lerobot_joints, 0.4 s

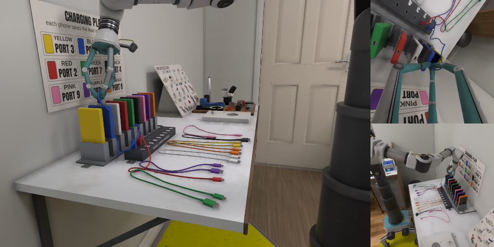R joints 68 25 -77 69 91 -71 -53, 678 -42 192, -3 42 -91, -2 91 42, 0, tips 0 -11 197, 3 2 200, -3 2 199. Torso joints 521. Base. Camera 214 562 286, 30 -92 -25, -95 -30 -2
{"j1.pos": 67.7, "j2.pos": 24.9, "j3.pos": -77.0, "j4.pos": 68.8, "j5.pos": 90.5, "j6.pos": -70.7, "j7.pos": -53.4, "grip.pos": 0, "thumb_x.pos": 0.0, "thumb_y.pos": -10.9, "thumb_z.pos": 196.8, "index_x.pos": 2.9, "index_y.pos": 2.1, "index_z.pos": 199.5, "middle_x.pos": -3.2, "middle_y.pos": 2.2, "middle_z.pos": 199.3, "t1.pos": 520.5, "forward.pos": 0.0, "left.pos": 0.0, "turn_left.pos": 0.0}

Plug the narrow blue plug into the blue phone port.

{"j1.pos": 67.6, "j2.pos": 25.2, "j3.pos": -77.0, "j4.pos": 69.3, "j5.pos": 90.5, "j6.pos": -70.7, "j7.pos": -53.1, "grip.pos": 42, "thumb_x.pos": 0.0, "thumb_y.pos": 23.8, "thumb_z.pos": 179.8, "index_x.pos": -44.5, "index_y.pos": -25.8, "index_z.pos": 165.0, "middle_x.pos": 44.2, "middle_y.pos": -25.2, "middle_z.pos": 164.8, "t1.pos": 520.6, "forward.pos": 0.0, "left.pos": 0.1, "turn_left.pos": 0.0}
